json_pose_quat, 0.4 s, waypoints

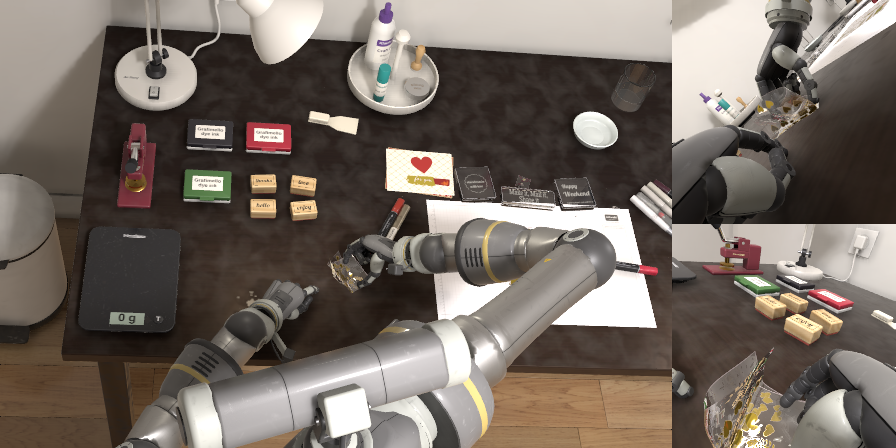R 481 -446 772, 17 45 -88, 96 -29 4, 29, tips 14 10 104, 13 67 105, 5 37 62, -8 34 56, -18 33 50. L 506 -316 751, 6 -37 -93, -16 91 -38, 0, tips 27 -65 80, 24 -88 104, 5 -33 54, -8 -32 50, -18 -32 46. Camera -20 426 2360, 31 -48 -82, -72 -68 12
{"right": {"position": [0.481, -0.446, 0.772], "rotation": [0.133, -0.775, -0.582, -0.208], "gripper": 0.029, "thumb": [0.014, 0.010, 0.104], "index": [0.013, 0.067, 0.105], "middle": [0.005, 0.037, 0.062], "ring": [-0.008, 0.034, 0.056], "little": [-0.018, 0.033, 0.050]}, "left": {"position": [0.506, -0.316, 0.751], "rotation": [0.016, -0.087, 0.978, -0.191], "gripper": 0.000, "thumb": [0.027, -0.065, 0.080], "index": [0.024, -0.088, 0.104], "middle": [0.005, -0.033, 0.054], "ring": [-0.008, -0.032, 0.050], "little": [-0.018, -0.032, 0.046]}}

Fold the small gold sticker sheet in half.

{"right": {"position": [0.479, -0.447, 0.766], "rotation": [0.131, -0.777, -0.581, -0.204], "gripper": 0.015, "thumb": [0.012, 0.013, 0.104], "index": [0.013, 0.064, 0.105], "middle": [0.005, 0.037, 0.061], "ring": [-0.008, 0.034, 0.054], "little": [-0.018, 0.033, 0.049]}, "left": {"position": [0.511, -0.306, 0.751], "rotation": [0.017, -0.089, 0.978, -0.191], "index": [0.025, -0.092, 0.102], "ring": [-0.008, -0.032, 0.049], "little": [-0.019, -0.031, 0.046]}}
